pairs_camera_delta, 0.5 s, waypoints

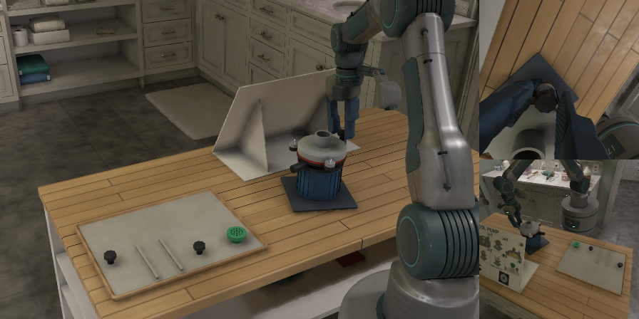R 281 -68 1466, 6 92 38, 66 25 -71, 34. Camera 805, 2 -88 -48

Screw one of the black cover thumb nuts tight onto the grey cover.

position x=+2 y=-4 z=+8 rotation rx=+1.4 ry=-33.3 rz=-18.6 grip=-23
